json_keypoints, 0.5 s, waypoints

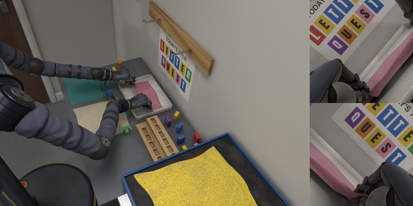R 655 -110 38, 55 -12 -82, 83 0 56, 0, tips 16 41 123, 22 53 126, 3 47 125, -13 47 122, -27 49 109. L 695 81 39, 56 -13 -82, -69 47 -55, 0, tips 14 -45 124, 22 -53 127, 2 -51 126, -12 -47 122, -28 -49 109. Base. Camera 74 -828 1011, 46 52 -72, 77 -63 4
{"right": {"points": [588.6, -95.7, 136.7, 646.9, -110.2, 32.3, 663.4, -110.3, 43.5], "thumb": [15.8, 41.2, 123.1], "index": [22.5, 52.5, 126.3], "middle": [2.9, 46.7, 125.4], "ring": [-12.6, 47.0, 121.6], "little": [-27.3, 49.1, 109.0]}, "left": {"points": [627.8, 95.8, 136.7, 688.3, 85.5, 33.1, 702.1, 76.1, 44.0], "thumb": [14.0, -45.3, 124.1], "index": [22.1, -53.1, 126.5], "middle": [1.8, -50.9, 125.6], "ring": [-12.4, -47.0, 121.8], "little": [-27.9, -49.1, 108.8]}, "base": [0.0, 0.0, 0.000]}

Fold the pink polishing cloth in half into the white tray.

{"right": {"points": [584.5, -95.1, 134.7, 642.9, -109.6, 30.4, 659.4, -109.7, 41.6], "thumb": [21.3, 78.6, 101.0], "index": [18.2, 25.6, 112.8], "middle": [5.6, 35.9, 118.5], "ring": [-12.6, 46.7, 121.7], "little": [-28.0, 48.6, 108.9]}, "left": {"points": [623.3, 96.1, 135.0, 683.8, 85.8, 31.3, 697.8, 76.3, 42.4], "thumb": [21.5, -85.2, 99.2], "index": [18.2, -25.5, 113.0], "middle": [5.0, -38.2, 119.0], "ring": [-12.4, -47.7, 121.8], "little": [-27.5, -49.5, 109.6]}}
